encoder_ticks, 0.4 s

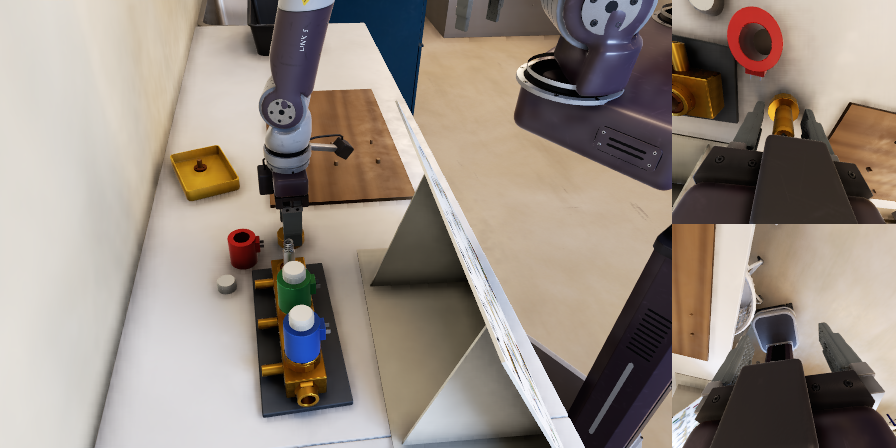R joints -6 23 25 95 0 37 6, 453 -145 217, 0 0 -100, 0 -100 0, 94. L joints 46 43 40 83 1 13 14, 319 452 30, 0 0 -100, 87 -49 0, 54. Torso joints 786. Base. Camera -235 828 571, 59 -51 -63, -64 -77 2
1978,2307,2337,3126,2048,2471,2118,94,2568,2536,2506,2997,2062,2199,2203,54,786,0,0,2048

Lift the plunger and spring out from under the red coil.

1977,2306,2337,3126,2048,2471,2119,94,2599,2382,2479,3097,2059,2282,2174,44,786,0,0,2048
